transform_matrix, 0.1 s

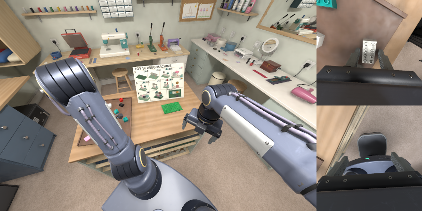R 307 29 263, 0 0 -100, 0 -100 0, 110. L 131 474 32, 0 0 -100, -46 -89 0, 46. Base. Camera 35 46 691, 54 37 -75, 57 -82 0
right matrix: 1.000 0.000 -0.002 0.307 0.000 -1.000 -0.002 0.029 -0.002 0.002 -1.000 0.263; gripper: 0.110
left matrix: 0.889 -0.458 -0.002 0.131 -0.458 -0.889 -0.001 0.474 -0.001 0.002 -1.000 0.032; gripper: 0.046
base: 0.000 0.000 0.000

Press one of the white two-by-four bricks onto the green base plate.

right matrix: 1.000 0.000 -0.001 0.307 0.000 -1.000 -0.001 0.029 -0.001 0.001 -1.000 0.262
left matrix: 0.889 -0.458 -0.003 0.131 -0.458 -0.889 -0.003 0.474 -0.001 0.004 -1.000 0.032; gripper: 0.006
